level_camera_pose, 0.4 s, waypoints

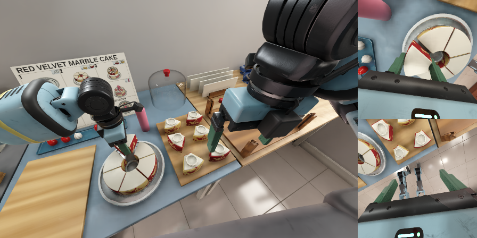R 127 215 139, 0 100 0, 99 0 15, 110. L -194 377 236, 1 100 0, 40 -1 -92, 60. Base. Camera 458, 0 72 69, 100 0 0
R532554285500600500599500515110 L451594309501600500540499408060 B500500500

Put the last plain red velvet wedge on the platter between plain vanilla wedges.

L452604307501600500540499408054
